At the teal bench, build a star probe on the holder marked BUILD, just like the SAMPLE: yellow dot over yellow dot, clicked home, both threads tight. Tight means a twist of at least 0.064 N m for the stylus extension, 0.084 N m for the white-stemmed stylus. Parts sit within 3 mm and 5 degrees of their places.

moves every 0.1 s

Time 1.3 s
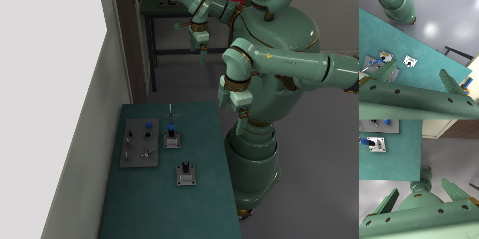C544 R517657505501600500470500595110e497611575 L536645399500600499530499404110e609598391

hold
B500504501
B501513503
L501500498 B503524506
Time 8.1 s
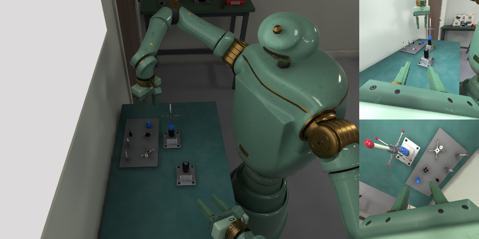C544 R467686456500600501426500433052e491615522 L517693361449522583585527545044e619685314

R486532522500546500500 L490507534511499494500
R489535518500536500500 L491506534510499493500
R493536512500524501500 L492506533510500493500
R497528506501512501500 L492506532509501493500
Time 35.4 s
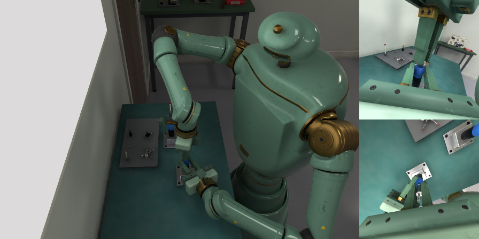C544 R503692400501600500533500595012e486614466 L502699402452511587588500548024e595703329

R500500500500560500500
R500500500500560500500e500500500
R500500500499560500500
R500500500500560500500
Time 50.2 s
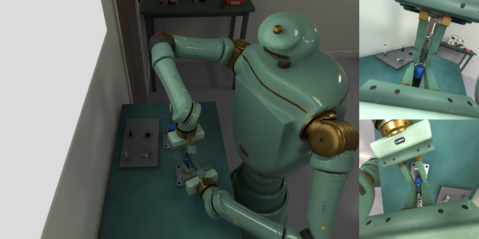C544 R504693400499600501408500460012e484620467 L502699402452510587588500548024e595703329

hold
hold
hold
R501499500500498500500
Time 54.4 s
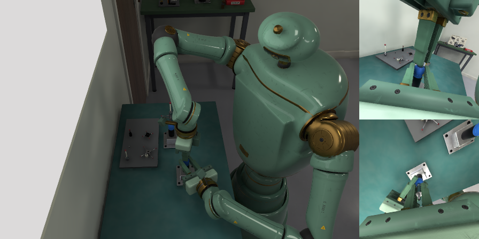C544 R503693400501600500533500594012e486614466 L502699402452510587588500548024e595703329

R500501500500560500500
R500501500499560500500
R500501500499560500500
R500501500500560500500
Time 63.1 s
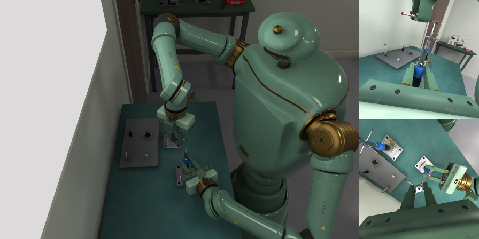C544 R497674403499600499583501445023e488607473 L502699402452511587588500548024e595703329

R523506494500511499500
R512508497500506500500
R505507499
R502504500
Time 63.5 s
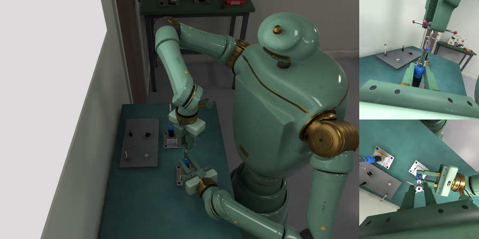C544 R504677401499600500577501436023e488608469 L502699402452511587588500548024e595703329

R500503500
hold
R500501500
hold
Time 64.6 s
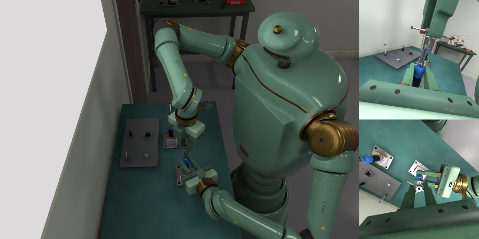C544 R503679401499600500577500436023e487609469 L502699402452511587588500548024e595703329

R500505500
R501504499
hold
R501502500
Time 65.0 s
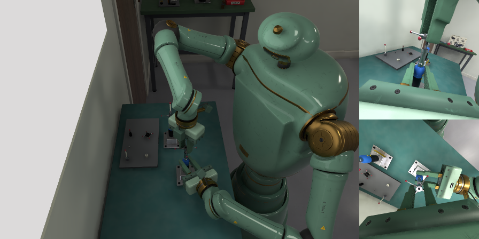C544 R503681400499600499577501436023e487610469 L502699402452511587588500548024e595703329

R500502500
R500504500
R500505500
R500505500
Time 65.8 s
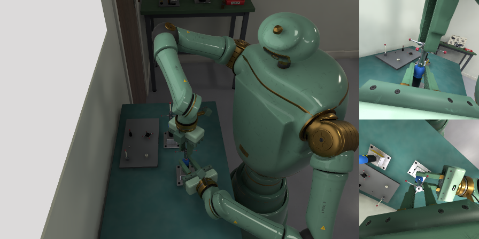C544 R503685400499600500577500436023e486612468 L502699402452511587588500548024e595703329

R500501500
R500501500
R500501500
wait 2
R500501500500500500523
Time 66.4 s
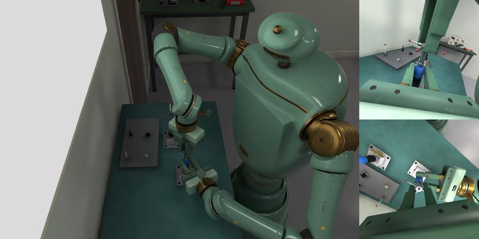C544 R503685400499600499577500436025e486612468 L502699402452511587588500548024e595703329

hold
hold
R500500500
R500497500
R500485500
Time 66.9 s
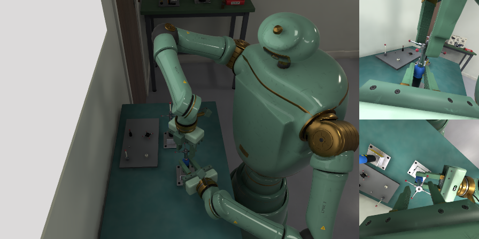C544 R503685400499600500577500436046e486613468 L502699402452511587588500548024e595703329

R496475501499495500500
R480478507500478500500
R464488512500462499500
R458498514500454499500
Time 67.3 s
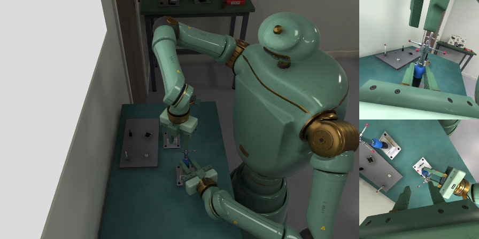C544 R495677403500600499592500462046e487609473 L502699402452510587588500548024e595703329

R458505513500452500500
R459509512500451501500
R460511511500450501486
R461513511500450500500
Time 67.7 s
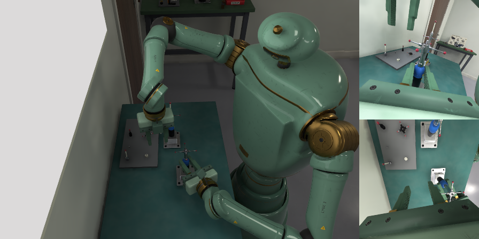C544 R477680408501600499594500533040e484612479 L502699402452511587588500548024e595703329

R462515511500450500500
R463516511500450501500
R465517511500451501500
R466516510500451500500
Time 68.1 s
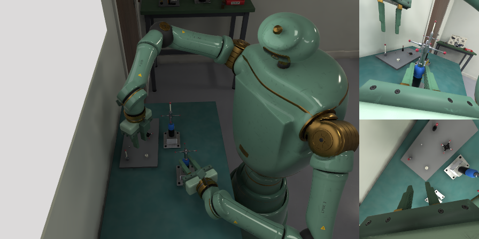C544 R461687412501600500547500588032e482618480 L502699402452511587588500548024e595703329

R466516510500453500500
R468517509500459501500
R473519508500468501500
R482517506500480501500
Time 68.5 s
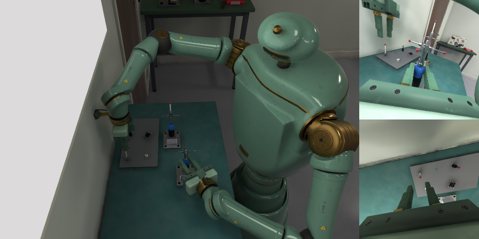C544 R447695416502600501489500599032e480624479 L502699402452511587588500548024e595703329

R490513505500491501500
R496509503
R500506501
R501504501500500500500
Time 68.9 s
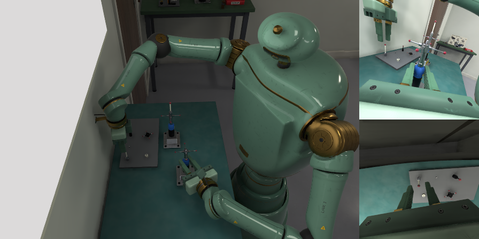C544 R444700417501600501481500598032e479627479 L502699402452511587588500548024e595703329

R501503501
hold
hold
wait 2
R501501500
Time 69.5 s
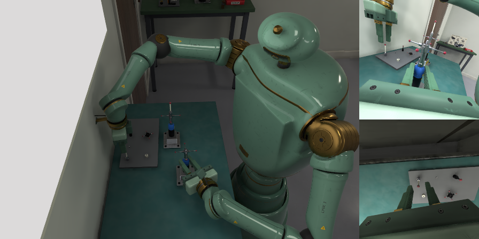C544 R445701418501600501481500598032e479627479 L502699402452511587588500548024e595703329

R503513499
R506526498
R505531499
R502530501
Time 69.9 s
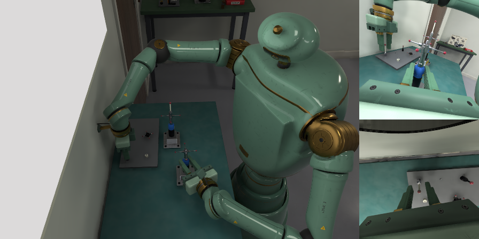C544 R446711417501600501481499598032e479632478 L502699402452511587588500548024e595703329

R500524501499500500500
R500516500
R500507499
hold
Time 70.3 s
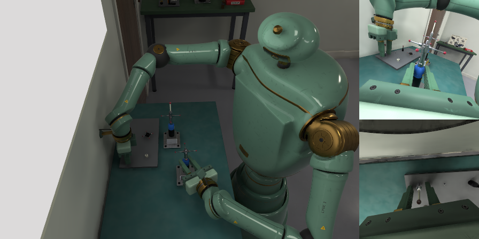C544 R446717417501600500481500598032e478637478 L502699402452511587588500548024e595703329

hold
R500499501500500500468
hold
hold
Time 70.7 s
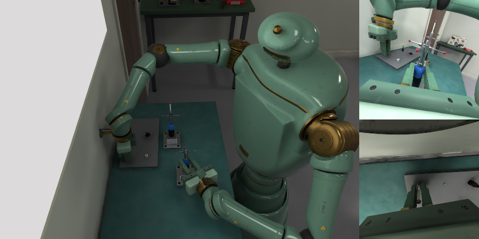C544 R446717417501600500481500598012e478637478 L502699402452511587588500548024e595703329

hold
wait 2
R501485500
R502470501
R506458500500498500500
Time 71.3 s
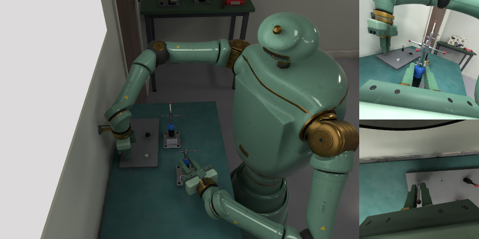C544 R447711417501600500481500598012e478633479 L502699402452511587588500548024e595703329

R512452497500496500500
R524450492500493500500
R535451488501490500500
R541453486501489499500e511467497
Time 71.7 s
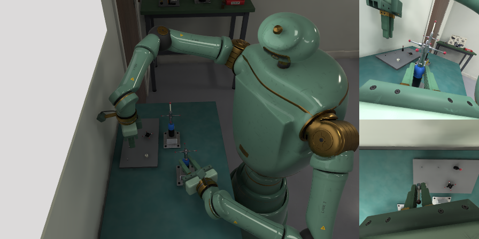C544 R456690414500600500471500596012e481620481 L502699402452510587588500548024e595703329

R545456486501488499500e512469495
R550463485500487499500e512473495
R555470484500486499500
R558481482500486499500
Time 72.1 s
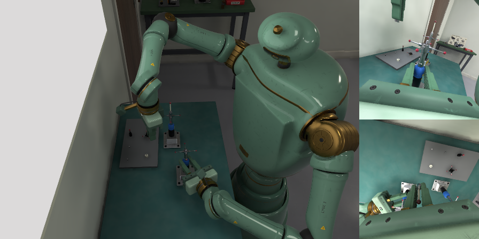C544 R477674408500600500453500589012e486607479 L502699402452510587588500548024e595703329

R558492481500486499500
R552499483500488500500
R543503487500490500500
R530507491500493499500
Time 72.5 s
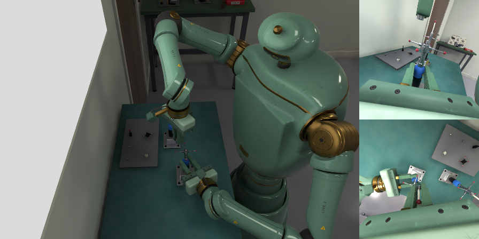C544 R499672401499600501439499579012e489604472 L502699402452510587588500548024e595703329

R518509495
R508507498500499499500
R503505499
R500503499
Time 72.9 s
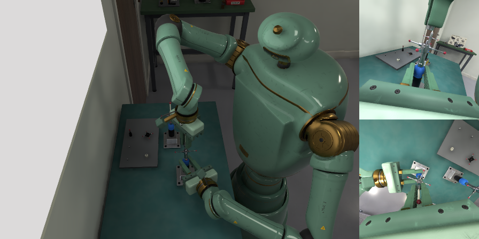C544 R504675400501600501436500577012e489606469 L502699402452511587588500548024e595703329

R499502500
R500501501
R501501501
hold
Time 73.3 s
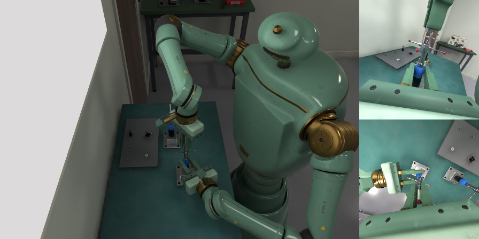C544 R503676400501600501436500577012e489606469 L502699402452511587588500548024e595703329

hold
hold
R500501501
R500503501
R501505501
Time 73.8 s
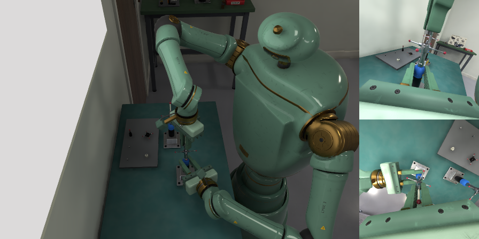C544 R503677400501600501436500577012e489607469 L502699402452511587588500548024e595703329

R501506501
R501506500
R501504500
R501503500
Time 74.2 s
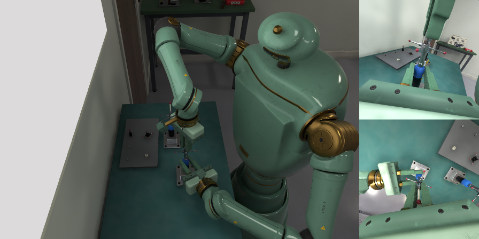C544 R504680400501600501436500577012e488608469 L502699402452511587588500548024e595703329

R500502501
R500502501
R500502500
R500502500
R500500500
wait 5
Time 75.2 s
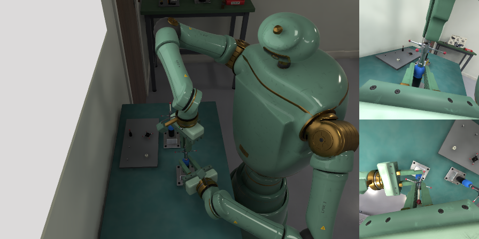C544 R504680400501600501436500577012e488608469 L502699402452511587588500548024e595703329

R500500500500525500506
R500500499500550500500
R500500499500559501500
R500500499500559501500
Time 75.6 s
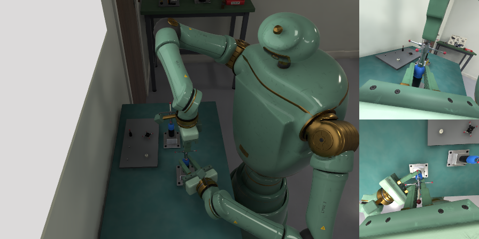C544 R504680400501600501489499599012e488608469 L502699402452511587588500548024e595703329

R500500499499559500500
R500500499499560500500
R499500499500560500500
R499500499500560500500
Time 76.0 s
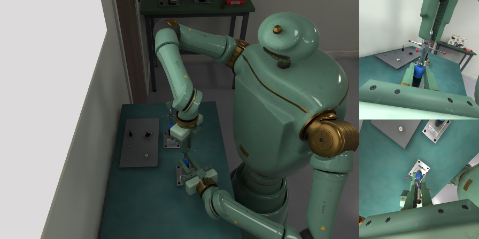C544 R503680400501600500571500571012e488609468 L502699402452511587588500548024e595703329

R499500500500560500500
R498500500500560500500
R498500500500560500500e501498500
R498500501500560501500
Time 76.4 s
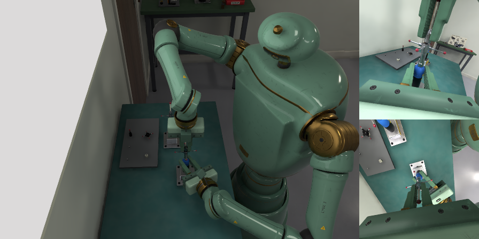C544 R503680400501600499600499500012e488609468 L502699402452511587588500548024e595703329

R499500501500560501500
R499500501500560500500
R499500501500560500500
R499500502500560500500
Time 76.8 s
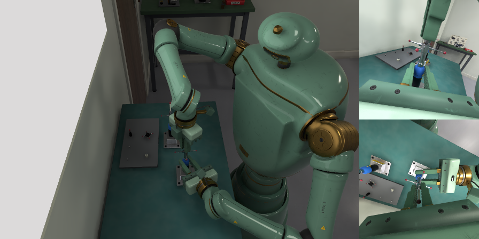C544 R503680400500600499562499422012e487610469 L502699402452511587588500548024e595703329

R499500502500560500500
R500500501501560500500
R500500501501560500500
R500500501500559500500
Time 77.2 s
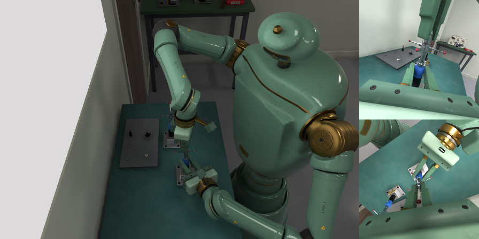C544 R503680400499600500467500406012e487610469 L502699402452511587588500548024e595703329

R501500501500559500500
R501500501500558500500
R501500500500547500500
R501500500500533500500
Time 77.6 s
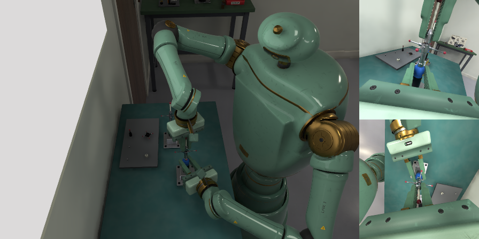C544 R504681400500600501409500459012e486611470 L502699402452511587588500548024e595703329

R501500500500517500500
hold
hold
R500500500500500500514
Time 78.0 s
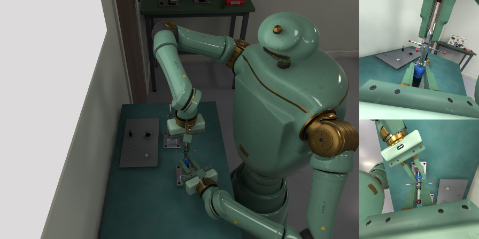C544 R504681400500600501404500473012e486611470 L502699402452510587588500548024e595703329

R500500500500500500508
hold
hold
R500500500500496500500
